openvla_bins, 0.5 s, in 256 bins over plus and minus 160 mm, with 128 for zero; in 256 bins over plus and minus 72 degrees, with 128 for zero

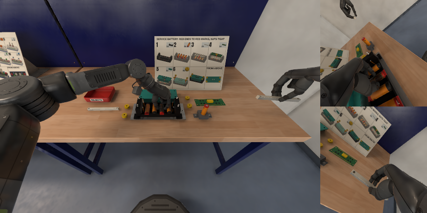R 452 -39 403, 0 70 71, 0 -71 70, 7, tips 15 35 124, 24 57 125, 6 56 125, -10 43 56, -22 42 51. L 9 5 533, 0 70 71, -100 0 0, 10, tips 15 -29 124, 16 -64 125, 6 -44 74, -10 -40 66, -22 -39 60. Base. Head 0 36. Camera 413, 0 -70 -71

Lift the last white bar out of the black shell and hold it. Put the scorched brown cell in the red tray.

128 128 128 128 128 128 0 128 128 128 128 128 128 128 128 128 128 128 128 128 128 128 128 128 129 128 128 128 0 129 112 123 131 143 123 128 128 126 128 128 126 128 128 127 128 128 128 128 128
